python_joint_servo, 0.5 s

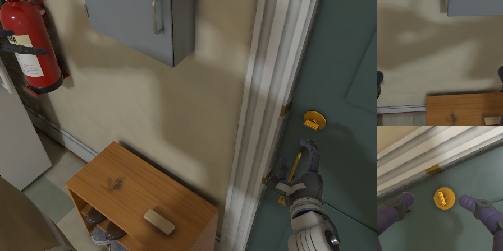R joints 13 42 -4 98 -34 -1 75, 553 -305 1200, 84 52 -16, 37 -34 86, 50, tips 0 -37 146, 0 29 147. L joints -20 64 42 137 -64 -28 -164, 417 439 1252, 87 -5 -50, -3 -100 4, 126, tips 0 75 146, 0 -74 147. Torso joints 704. Camera 25 -407 1836, 53 40 -75, 60 -80 0
right.servo_j([0.230, 0.733, -0.066, 1.709, -0.597, -0.026, 1.309])
right.gripper.move(0.050)
right.move_thumb(0.000, -0.037, 0.146)
right.move_index(0.000, 0.029, 0.147)
left.servo_j([-0.342, 1.113, 0.739, 2.384, -1.114, -0.483, -2.868])
left.gripper.move(0.126)
left.move_thumb(0.000, 0.075, 0.146)
left.move_index(0.000, -0.074, 0.147)
torso.move(0.704)

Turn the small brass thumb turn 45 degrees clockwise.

right.servo_j([0.270, 0.503, -0.231, 1.627, -0.200, -0.247, 0.794])
right.gripper.move(0.021)
right.move_thumb(0.000, -0.019, 0.143)
right.move_index(0.000, 0.011, 0.142)
left.servo_j([-0.343, 1.112, 0.741, 2.384, -1.114, -0.481, -2.869])
